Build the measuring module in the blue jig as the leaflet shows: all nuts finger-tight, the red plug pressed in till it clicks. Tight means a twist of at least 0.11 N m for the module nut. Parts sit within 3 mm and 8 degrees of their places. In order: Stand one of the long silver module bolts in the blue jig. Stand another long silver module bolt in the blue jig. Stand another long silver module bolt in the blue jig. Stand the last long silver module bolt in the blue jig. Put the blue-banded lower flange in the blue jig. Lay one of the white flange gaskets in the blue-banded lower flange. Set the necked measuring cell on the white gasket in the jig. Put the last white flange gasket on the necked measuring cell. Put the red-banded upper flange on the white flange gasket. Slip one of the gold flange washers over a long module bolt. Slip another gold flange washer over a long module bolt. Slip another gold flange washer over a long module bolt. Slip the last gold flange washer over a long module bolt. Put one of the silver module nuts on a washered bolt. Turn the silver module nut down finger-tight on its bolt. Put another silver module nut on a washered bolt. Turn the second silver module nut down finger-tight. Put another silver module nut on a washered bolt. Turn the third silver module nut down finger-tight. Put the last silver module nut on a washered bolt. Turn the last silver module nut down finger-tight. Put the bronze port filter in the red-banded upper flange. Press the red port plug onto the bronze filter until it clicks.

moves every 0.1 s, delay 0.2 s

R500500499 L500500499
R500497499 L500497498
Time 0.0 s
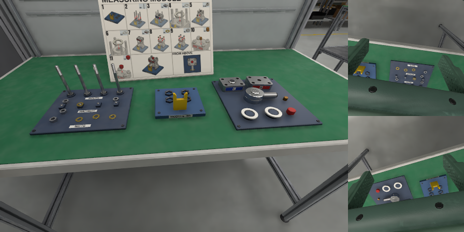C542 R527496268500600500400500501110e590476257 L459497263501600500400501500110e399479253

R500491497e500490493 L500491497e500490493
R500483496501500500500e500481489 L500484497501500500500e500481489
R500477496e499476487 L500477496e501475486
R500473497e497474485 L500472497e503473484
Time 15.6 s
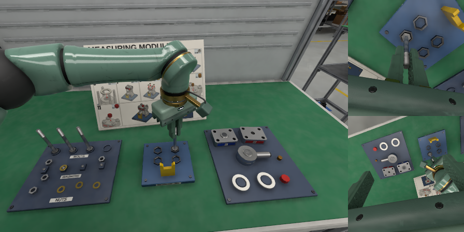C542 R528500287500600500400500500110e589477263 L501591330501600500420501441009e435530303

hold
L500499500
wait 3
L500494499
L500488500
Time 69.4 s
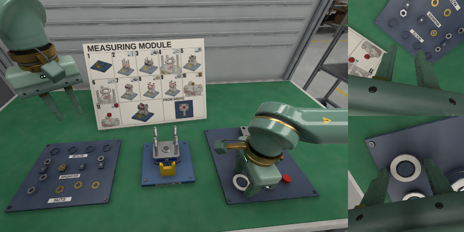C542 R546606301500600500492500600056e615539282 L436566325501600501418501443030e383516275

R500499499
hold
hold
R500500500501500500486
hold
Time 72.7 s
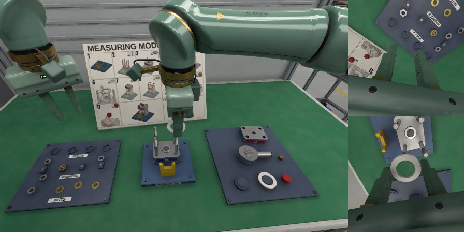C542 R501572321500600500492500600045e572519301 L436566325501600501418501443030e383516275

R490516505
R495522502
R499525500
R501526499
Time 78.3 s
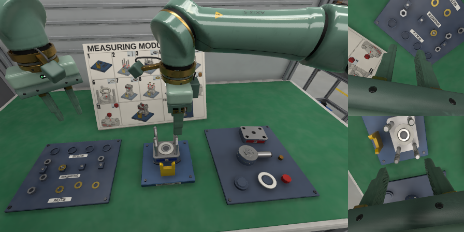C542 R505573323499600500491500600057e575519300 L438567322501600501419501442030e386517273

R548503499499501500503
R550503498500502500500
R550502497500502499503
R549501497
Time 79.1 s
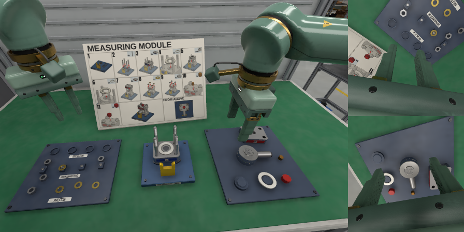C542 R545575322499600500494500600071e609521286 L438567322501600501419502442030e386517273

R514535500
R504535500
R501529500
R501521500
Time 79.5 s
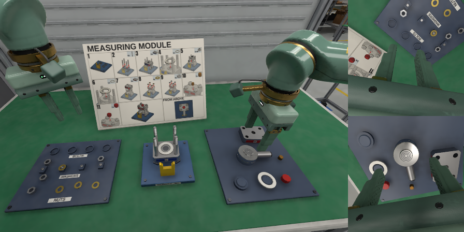C542 R557587322499600500495500600071e617527281 L438567322501600501419501442030e385517273

R501513500
R500506500
hold
hold
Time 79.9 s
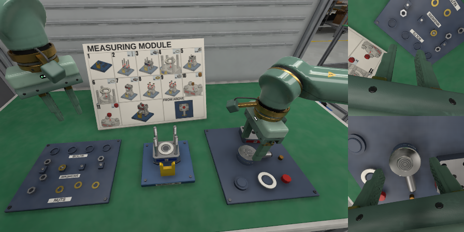C542 R558596322500600500495500600071e618532281 L438567322501600501419501442030e386517273

hold
R500503499500500500503
R501508498500500500496
R501511498
R501512498
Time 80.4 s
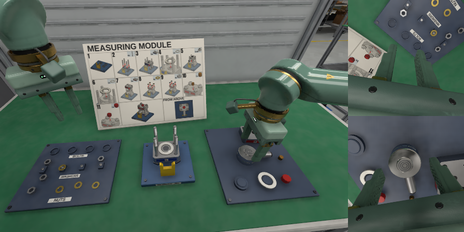C542 R558597322499600500495500600071e618533281 L438567322501600501419501442030e386517273

R501514498
R501515499
R500513500
R500510500500501500503
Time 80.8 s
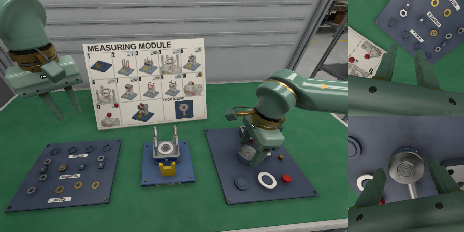C542 R558603321500600500495500600067e618535281 L438567322501600501419501442030e386517273

hold
R500501500
R500500500500500500496
hold
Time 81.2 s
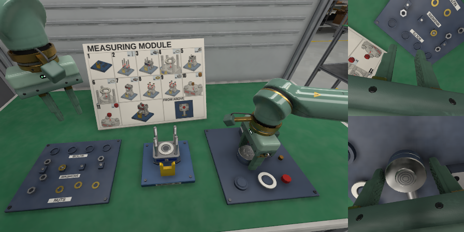C542 R557607322500600500497500600070e616537282 L436566325501600501418501443030e383516275

R500499499
hold
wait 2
R500500499500500500460
R500500499500500500460
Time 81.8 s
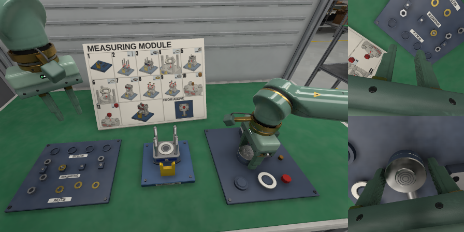C542 R559607322500600500496500600066e618538282 L438567322501600501419501442030e386517273

R500499500500500500460
R500499500500500500490
R500499500501500500490
R500499500501500500490
hold
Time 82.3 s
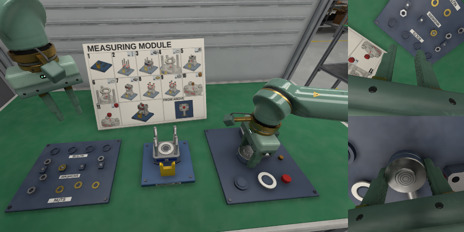C542 R559607321500600500496500600055e618538282 L438567322501600501419501442030e386517273

hold
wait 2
R500494500500501500500
R500487500500504500500
R499477499501507500500
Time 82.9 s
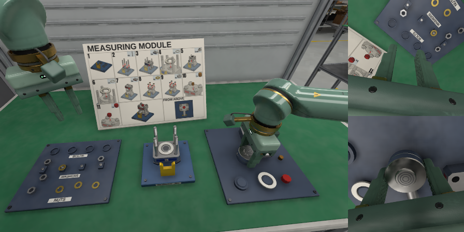C542 R559607322500600500496500600055e618538282 L438567322501600501419501442030e386517273

R498468498501509499500
R499462499500511499500
R499460499500512500500
R499459499500513500500
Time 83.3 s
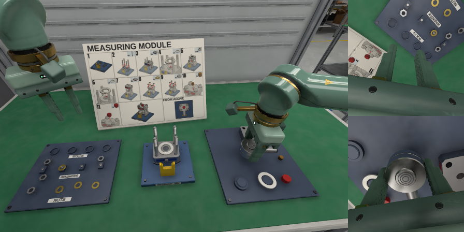C542 R556597322500600501509499600055e616533281 L436566324501600501418501443030e383516275

R497458499500514500500
R490463500500516500500
R482470500500517500500
R476479500500518500500
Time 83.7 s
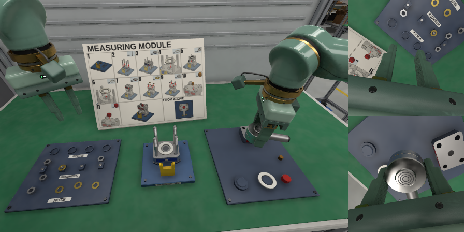C542 R556580322500600501529500596055e616526280 L436566325501600501418501443030e383516275

R472487501500518500500
R469493500500518500500
R467495501500518500500
R465496500501518500500
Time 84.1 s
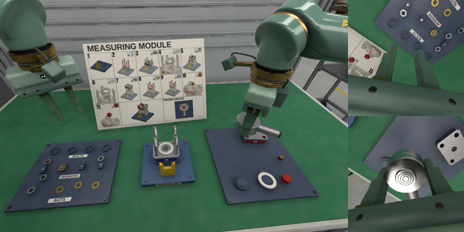C542 R545573322500600500554500584055e609522285 L436566325501600501418501443030e383516275

R465498500501518500500
R465498499500518500500
R465498499500518500500
R465498500500518500500
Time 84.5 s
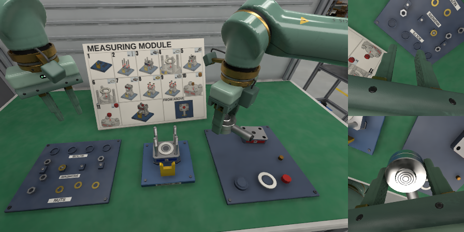C542 R530572323500600500575500567055e598522293 L436566325501600501418501443030e383516275

R465498501500518500500
R465498501501518500500
R465498500501517500500
R467498500500516501500
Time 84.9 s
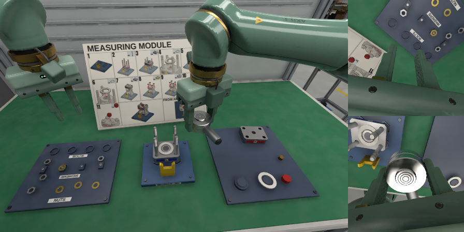C542 R515572323501600500590499544055e585523299 L436566325501600501418501443030e383516275

R471498500500515501500
R476498500501513500500
R480498500501510500500
R484502500500508500500
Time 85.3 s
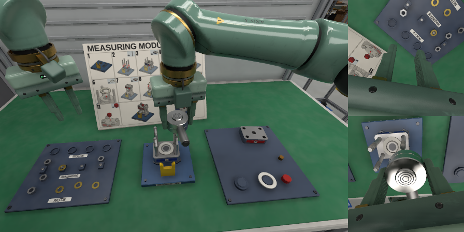C542 R502572324500600500598500521055e572524302 L436566325501600501418501443030e383516275

R488506500500507500500
R493508500
R498508499
R500505499
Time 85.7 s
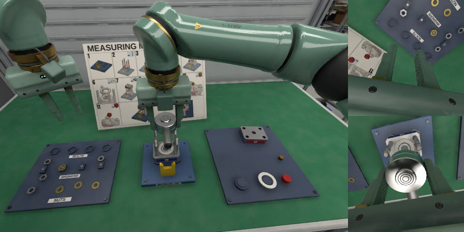C542 R495575324501600501600499509055e564525303 L436566325501600501418501443030e383516275

hold
hold
hold
R500498498500501500500
R500499498499501501500
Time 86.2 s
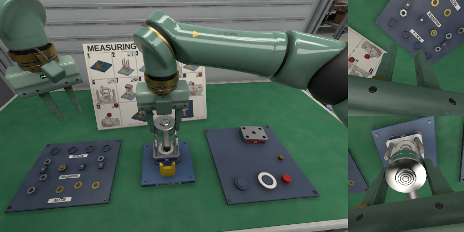C542 R495577324501600501600499509055e564527303 L436566325501600501418501443030e383516275

R501501498499501501500
R501502498
R500503498
R500503499
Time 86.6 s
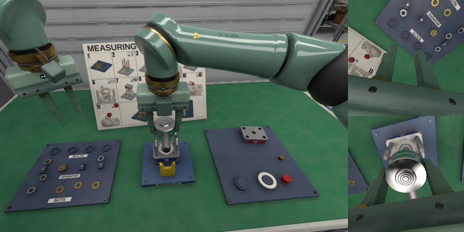C542 R495578324500600500600500508055e564528304 L436566325501600501418501443030e383516275

R500504499
R500504499e499507501
R500503499
R500503499
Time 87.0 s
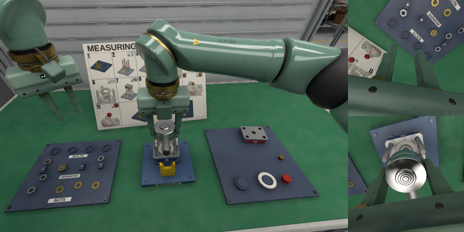C542 R495581324500600500600500508055e564529304 L436566325501600501418501443030e383516275

R500503499
R500504499
R501503499
R501503499
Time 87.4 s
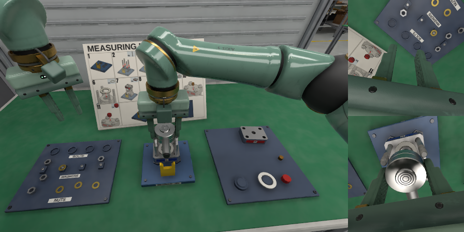C542 R495583324500600500600500508055e564532304 L436566325501600501418501443030e383516275

R500503499
R500503499
R500503499
R500503499
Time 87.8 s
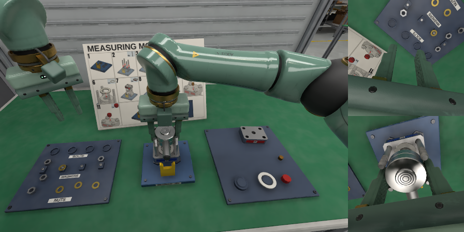C542 R495585324500600500600500508055e565534304 L436566325501600501418501443030e383516275

R500503499
R500503499
R500503499
R501503499
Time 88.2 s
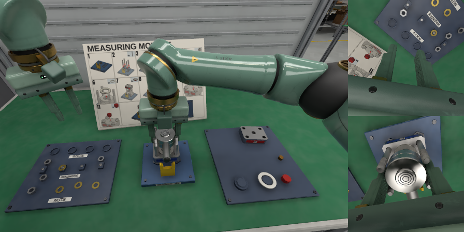C542 R495588324500600500600500508055e565535304 L436566325501600501418501443030e383516275

R501503499
R500502499
R500502499
R500503499
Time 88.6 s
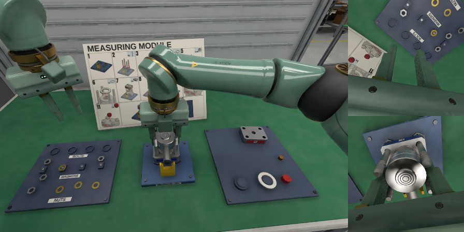C542 R495590323500600500600500508055e565536304 L436566325501600501418501443030e383516275

R500504499
R499503499
R499503499
R500503499
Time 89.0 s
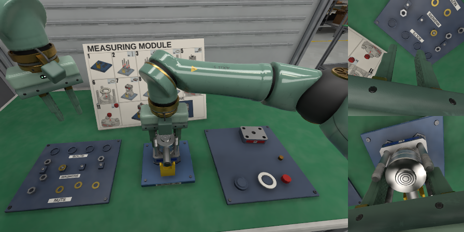C542 R495593323500600500600500508055e565538305 L436566325501600501418501443030e383516275

R501503499
R501503499
R501502499
R500501499
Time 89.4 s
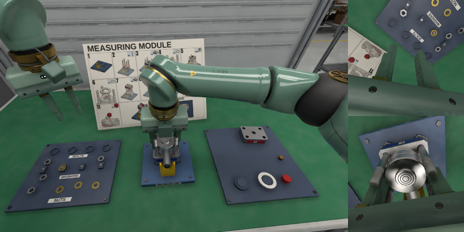C542 R495595324500600500600500508055e565539305 L436566325501600501418501443030e383516275

R500500499
R500500500
R500500500
R500500500
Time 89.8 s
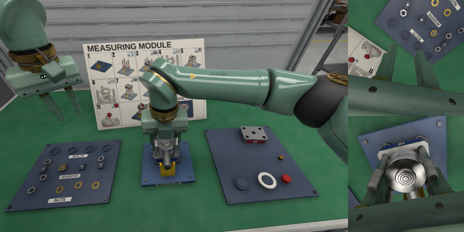C542 R495596323500600500600500508055e565540305 L436566325501600501418501443030e383516275

R500500499
hold
R500498499
hold
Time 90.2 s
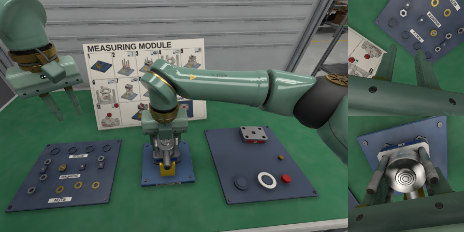C542 R497597322500600500600500509055e567541304 L438567323501600501419501442030e386517273

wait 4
R500500499500500500514
R500500499500500500511
hold
hold
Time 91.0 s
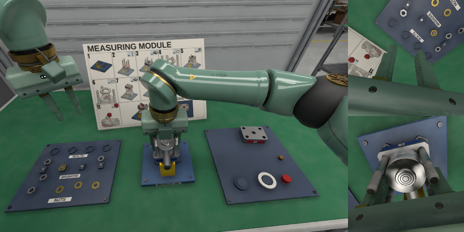C542 R495597324500600500600500508059e565541305 L436566325501600501418501443030e383516275

hold
R501499499
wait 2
R500494500
R500487499
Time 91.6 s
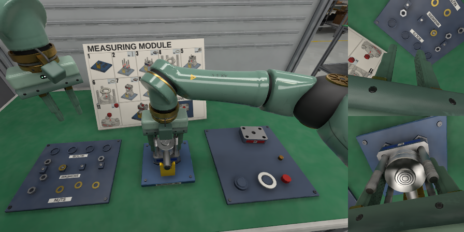C542 R497597322500600500600500509066e567541304 L438567322501600501419501442030e386517273

R500479499
R500472499
R500466499
R500464498
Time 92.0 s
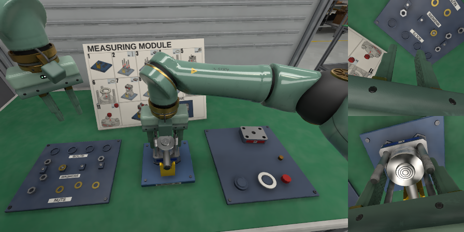C542 R497592322500600500600500509066e567538304 L438567322501600501419501442030e386517273

R501467498500499499500
R503472497500498499500
R509480496500494500500
R516487495500490500500
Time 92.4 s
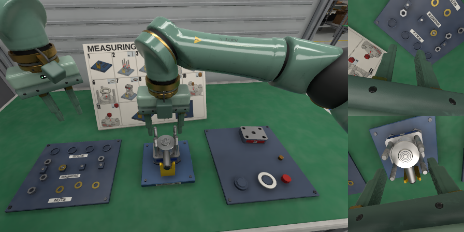C542 R497578322500600500600500510066e566529303 L438567322501600501419501442030e386517273

R519494495500488500500
R520499495500487500500
R522501494500486500500
R525501493500484500503
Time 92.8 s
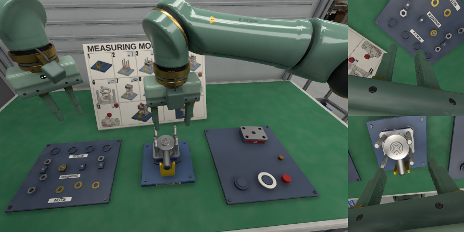C542 R503572320500600500598500522066e572524302 L438567322501600501419501442030e386517273

R527501491499483500500
R528501490499483499496
R528501491500483499500
R528501491500482500500
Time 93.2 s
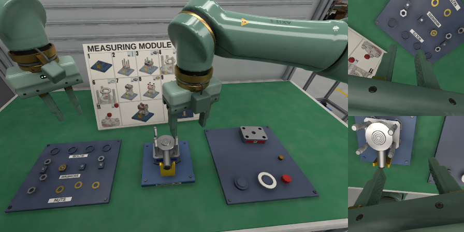C542 R513573317500600500590500544069e583524300 L438567322501600501419501442030e386517273

R529501491500482500500
R529501491500483500500
R529501491499483499500
R529501492499482499503
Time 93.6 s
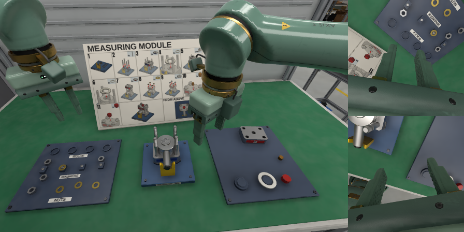C542 R525573314500600501575500566065e595523295 L438567323501600501419501442030e386517273

R529501492500482500500
R528501491500483500496
R528502491500483500500
R528502491500482499500
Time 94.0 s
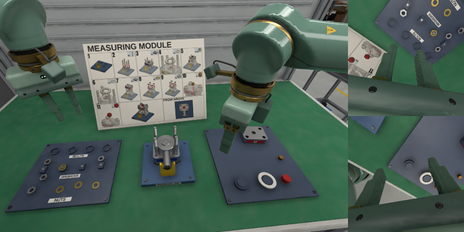C542 R538574311500600501555500584068e607523288 L438567323501600501419501442030e386517273

R529501491500482499505
R529501492499483499500
R528502492499483500500
R528505491500483500500
